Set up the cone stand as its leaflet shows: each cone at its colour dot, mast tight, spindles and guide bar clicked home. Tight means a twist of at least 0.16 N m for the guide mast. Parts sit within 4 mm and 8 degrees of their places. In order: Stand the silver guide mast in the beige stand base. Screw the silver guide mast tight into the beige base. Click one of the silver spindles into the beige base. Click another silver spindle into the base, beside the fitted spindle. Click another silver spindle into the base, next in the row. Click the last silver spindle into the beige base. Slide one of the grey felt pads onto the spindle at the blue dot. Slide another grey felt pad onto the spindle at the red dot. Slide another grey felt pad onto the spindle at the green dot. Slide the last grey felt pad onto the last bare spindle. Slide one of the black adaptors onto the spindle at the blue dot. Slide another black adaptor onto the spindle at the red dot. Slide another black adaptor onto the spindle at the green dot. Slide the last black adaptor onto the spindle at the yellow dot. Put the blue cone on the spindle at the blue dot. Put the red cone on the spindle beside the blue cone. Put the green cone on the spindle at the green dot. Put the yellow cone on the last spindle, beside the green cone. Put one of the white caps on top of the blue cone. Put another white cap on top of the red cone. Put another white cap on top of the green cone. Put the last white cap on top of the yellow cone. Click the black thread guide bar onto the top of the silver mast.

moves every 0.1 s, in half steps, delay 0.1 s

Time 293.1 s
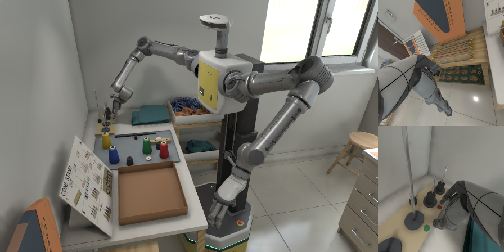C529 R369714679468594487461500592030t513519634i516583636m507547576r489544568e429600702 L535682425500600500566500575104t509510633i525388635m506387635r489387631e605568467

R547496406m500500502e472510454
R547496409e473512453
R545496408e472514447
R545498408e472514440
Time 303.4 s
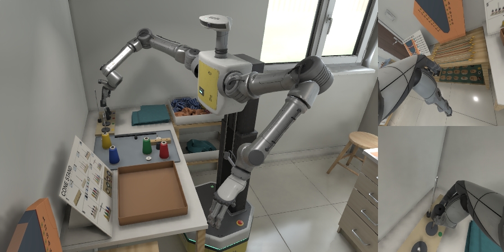C529 R356686669468594486461500592018t515527634i516575635m507548571r489545563e431587701 L535682425500600500566500575104t509510633i525388635m506387635r489387631e605568468

R504538500t497506499i501494499
R503552499t497506499
R502564501t497506499e478532475
R502576501t498506498e473542467
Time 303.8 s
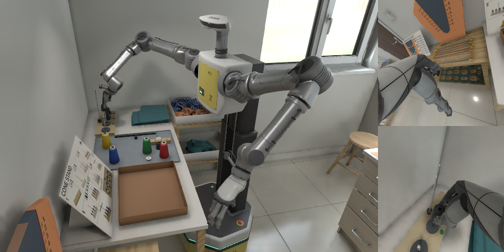C529 R356696668468594486461500592018t515527634i517574635m507548571r489545563e428591699 L535682425500600500566500575104t509510633i525388635m506387635r489387631e605568468

R502580501501500498500t498506498e475550468
R502582501t498506498i501495499e478552467
R502572501t498506499
R502554501t498506499
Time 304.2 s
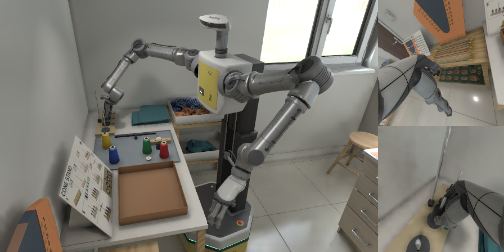C529 R356712668469594487461500592018t515527634i517574635m507548571r489545563e423601692 L535682425500600500566500575104t509510633i525388635m506387635r489387631e604568467

R503532502499500502500t498506499
Rt497506499
R502500501t497506499
Rt497506499
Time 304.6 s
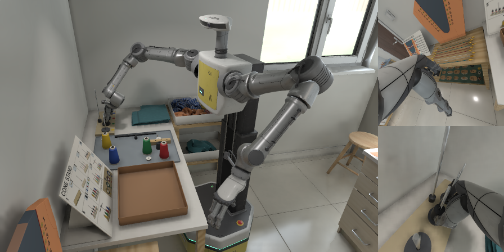C529 R356720669469594487461500592018t515527634i517574635m507548571r489545563e422607690 L535682425500600500566500575104t509510633i525388635m506387635r489387631e605568468

Rt497506499
Rt499503499i500497499
R502498501t500499500i500499500
R503496502i500501500
Rt500499500
R517490503500498500500t500499500i500501500
R541478507t500499500i500501500
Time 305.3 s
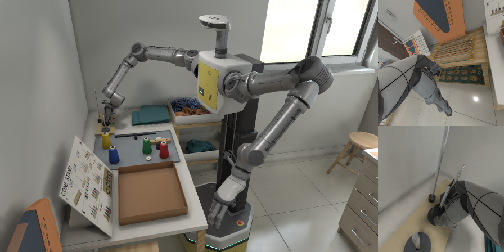C529 R357720669469594487461500592020t515526634i517576635m507548571r489545563e422607690 L535682425500600500566500575104t509510633i525388635m506387635r489387631e605568468

R561472496503494499500t499495500i500505500
R578476473505486496500t499493500i500506500m500499504r500499504
R585484454506480494500m500500506r500499506
R587492443507478493500m500500506r500499506
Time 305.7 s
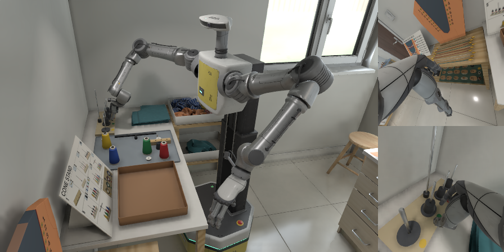C529 R369715666470595487456499590026t514522634i517580635m507547572r489545564e425601695 L535682425500600500566500575104t509510633i525388635m506387635r489387631e605568468

R585496440507478493500m500500505r500499504e487492475
R583496439507478493500i499500500
R584496437507478493500
R586496438507478493500r500500501
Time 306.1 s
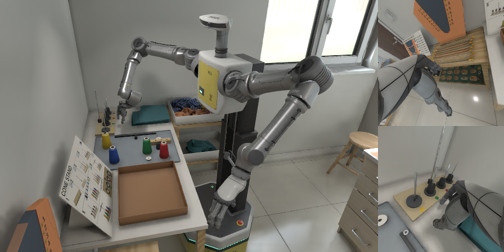C529 R388713653477596487441497581030t513519634i517582635m507547579r489543570e423599691 L535682425500600500566500575104t509510633i525388635m506387635r489387631e604568467

R585494440507478493500
R583494439507478493500
R583496439507478493500
R583496439507478493500e477518431
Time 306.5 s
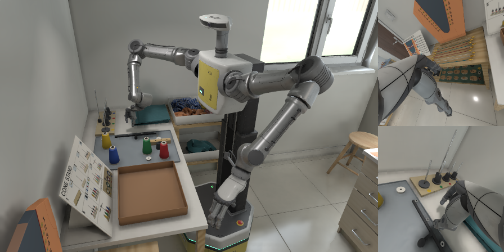C529 R404712641483598489430496571030t513519634i516582635m507547580r489543571e419602682 L535682425500600500566500575104t509510633i525388635m506387635r489387631e604568467

R583496439505478492500e476522421
R585494440507478493500
R585494440506478494500
R585496440506478494500
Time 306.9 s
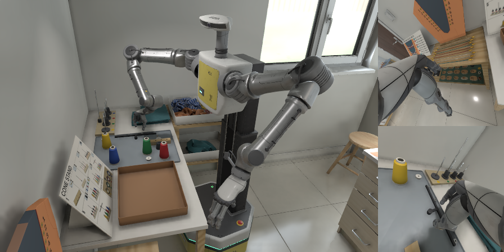C529 R425711626491599493417496556030t513519634i516582635m507547580r489543571e414607666 L535682425500600500566500575104t509510633i525388635m506387635r489387631e605568467

R582496440507478493500
R583496439507478493500
R581496442505478492500e509520383
R577496444504480493500e515502370
